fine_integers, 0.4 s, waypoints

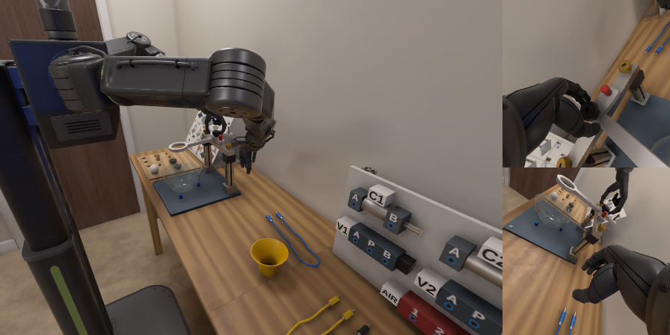R 474 -165 214, 0 0 -100, 27 96 0, 38, tips 12 14 105, 18 65 106, 4 64 106, -11 66 103, -23 67 92. L 513 148 250, -2 1 -100, -92 39 2, 42, tips 13 -12 104, 20 -67 105, 5 -66 106, -8 -34 54, -18 -33 48. Base. Camera 59 -813 590, 50 75 -44, 83 -55 2
47429,-16498,21421,4349,31101,-15,3793,1235,1391,10476,1795,6457,10588,385,6432,10574,-1065,6564,10259,-2292,6663,9176,51316,14784,24986,17251,-26119,-309,4186,1258,-1214,10397,1985,-6674,10532,506,-6646,10561,-809,-3424,5445,-1823,-3298,4831,0,0,0

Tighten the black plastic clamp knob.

47459,-16616,21407,4185,31104,23,3844,1238,1316,10475,1791,6462,10586,389,6438,10571,-1061,6569,10256,-2365,6624,9157,51649,14563,25186,28114,-13995,-40,4199,1253,-1233,10397,1988,-6758,10507,505,-6634,10568,-809,-3334,5528,-1744,-3303,5000,36,65,-2
